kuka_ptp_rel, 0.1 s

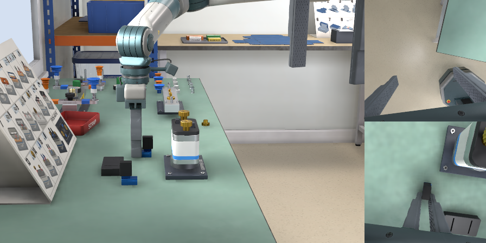R joints 86 29 -105 78 -90 72 69, 694 -200 15, 0 0 -100, 34 94 0, 16. L joints 89 52 -64 90 89 -115 37, 622 403 308, 0 0 -100, 0 -100 0, 128. Torso joints 681. Base. Camera 1125 1062 439, -39 -89 -26, -92 40 1

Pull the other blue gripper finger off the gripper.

R: PTP_REL {A1 0.00, A2 -0.09, A3 -0.01, A4 -0.16, A5 0.08, A6 0.14, A7 0.42}
R: GRIP(34.0)
